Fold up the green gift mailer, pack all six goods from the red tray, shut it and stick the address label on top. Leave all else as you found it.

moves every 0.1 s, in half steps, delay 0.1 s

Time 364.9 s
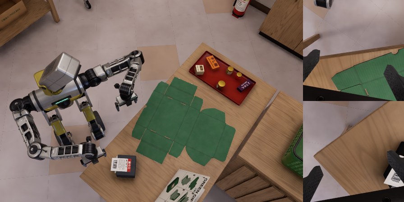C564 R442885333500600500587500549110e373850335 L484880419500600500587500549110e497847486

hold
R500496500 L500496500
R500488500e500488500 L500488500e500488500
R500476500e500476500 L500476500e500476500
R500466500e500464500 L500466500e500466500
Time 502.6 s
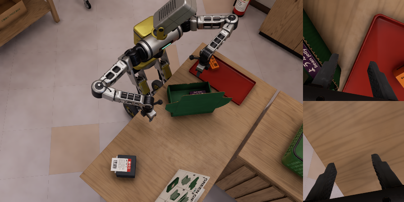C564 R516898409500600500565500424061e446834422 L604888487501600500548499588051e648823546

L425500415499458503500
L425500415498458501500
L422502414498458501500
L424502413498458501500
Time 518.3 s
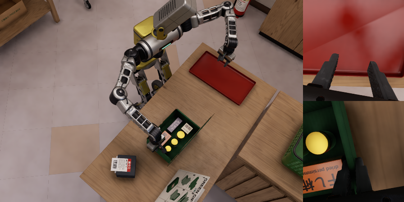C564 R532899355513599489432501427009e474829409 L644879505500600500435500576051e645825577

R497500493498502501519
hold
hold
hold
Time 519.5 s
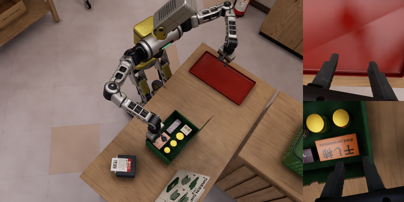C564 R530881369510599491437499422038e465823413 L644879505500600500435500576051e645825577

R494484612509472514506
R495484611509472514500
R496484600509474512500
R496490562507484508500e496488506
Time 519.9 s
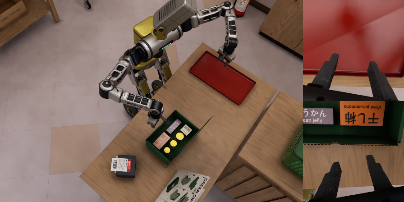C564 R528878392502600497454499411044e459822416 L644879505500600500435500576051e645825577

R498498522e503492501
hold
hold
R500500500
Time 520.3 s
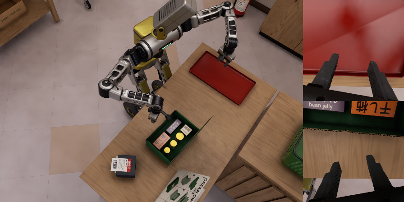C564 R527877397500600500459500409044e458821417 L644879505500600500435500576051e645825577

B497500495
B492500487
B487500477
L497498499 B483501467
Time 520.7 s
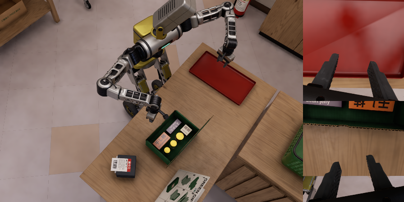C564 R523877399500600500456500410044e455821419 L642879503500600500437500577051e645825576

R498500501 B478501458
B473501450
B469501443
B466502437
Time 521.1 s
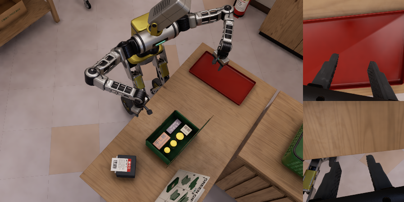C564 R500877408500600500445500417044e437821435 L631879496500600500447500585051e644825568

R500500500 B463503431
R498500501 L500500500 B460503426
B458503422
L499500498 B457503419
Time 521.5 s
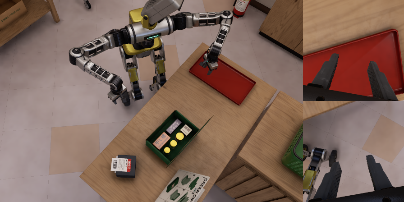C564 R466877430500600500428500430044e411821468 L613879487500600500467500594051e641825556

B457503418
L500500500 B457503418
B457503420
B458503422
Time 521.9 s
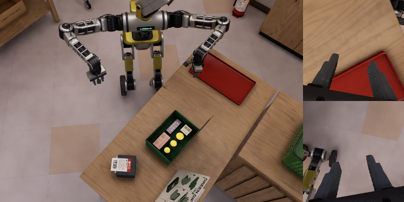C564 R433877463500600500414500450044e390822513 L590879482500600500491500600051e634825542

B460503425
B463503429
B466502435
B469502441
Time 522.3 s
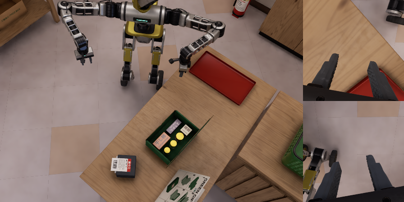C564 R412877498500600500405500470044e380822558 L569879483500600500513500599051e625825532

B472501449
B477501457
R501500497 L503500501 B482501465
B487501474
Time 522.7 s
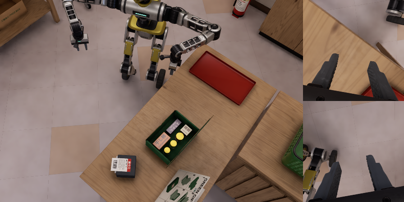C564 R402877524500600500401500484044e380822590 L556879486500600500527500596051e617825526

B491500484
R501500497 L502502499 B497499493
B505499495
B516500490
